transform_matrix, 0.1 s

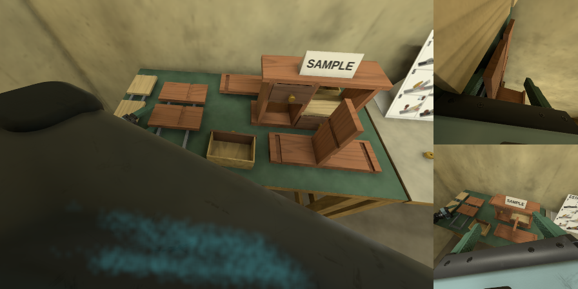R 377 -187 490, 67 56 -50, 72 -67 22, 110. L 382 440 54, 98 -15 -13, 13 -2 99, 83. Base. Head 28 58. Camera 123 32 535, 47 25 -85, 47 -88 0
right matrix: 0.210 0.715 0.667 0.377 0.498 -0.665 0.556 -0.187 0.841 0.215 -0.496 0.490; gripper: 0.110
left matrix: 0.146 0.126 0.981 0.382 0.989 -0.017 -0.145 0.440 -0.002 0.992 -0.127 0.054; gripper: 0.083
base: 0.000 0.000 0.000
head: 0.489 1.013

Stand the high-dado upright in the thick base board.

right matrix: 0.210 0.715 0.666 0.377 0.499 -0.665 0.556 -0.187 0.841 0.215 -0.496 0.490
left matrix: 0.146 0.118 0.982 0.383 0.989 -0.021 -0.145 0.440 0.004 0.993 -0.120 0.053; gripper: 0.043
head: 0.492 1.012
